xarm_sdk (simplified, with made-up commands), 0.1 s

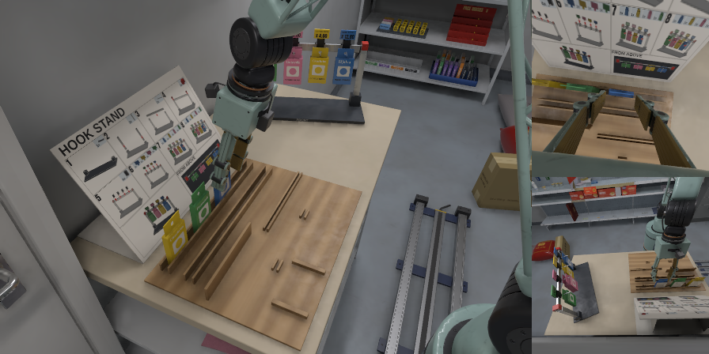R 662 -173 958, 26 0 -97, 0 -100 0, 74. Base. Camera 294 426 1529, 31 -70 -64, -91 -42 1
arm.set_servo_cartesian([661.6, -173.0, 958.1, 180.0, -14.8, 0.0])
arm.set_gripper_position(355)
base.move(0.0, 0.0, 0.0)

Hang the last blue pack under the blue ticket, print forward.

arm.set_servo_cartesian([662.1, -172.8, 956.1, 179.9, -14.9, 0.0])
base.move(0.1, 0.1, 0.0)
